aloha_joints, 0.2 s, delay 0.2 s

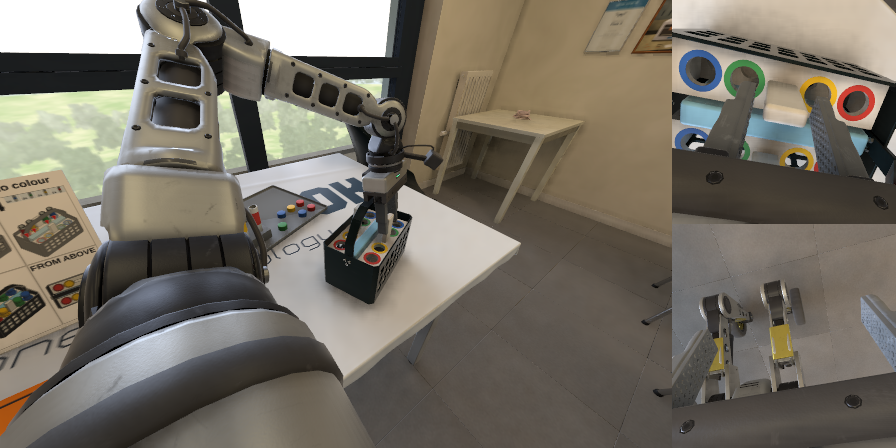R joints 107 49 -70 112 -65 115 -109, 351 -198 1047, 0 0 -100, 0 -100 0, 110. L joints -18 122 9 109 -56 63 -46, 394 352 908, 7 -17 -98, -91 -42 0, 43. Torso joints 303. Base. Head 58 36. Camera 87 74 1192, 43 69 -59, 85 -53 0
[-0.312, 2.126, 0.151, 1.907, -0.974, 1.099, -0.803, 0.39, 1.871, 0.854, -1.221, 1.951, -1.137, 2.012, -1.911, 1.00, 0.303, 0.000, 0.000, 0.000, 1.012, 0.627]

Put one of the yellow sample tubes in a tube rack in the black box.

[-0.234, 2.159, 0.194, 1.865, -0.899, 1.217, -0.813, 0.39, 1.871, 0.854, -1.221, 1.951, -1.137, 2.012, -1.911, 1.00, 0.303, 0.000, 0.000, 0.000, 1.010, 0.627]
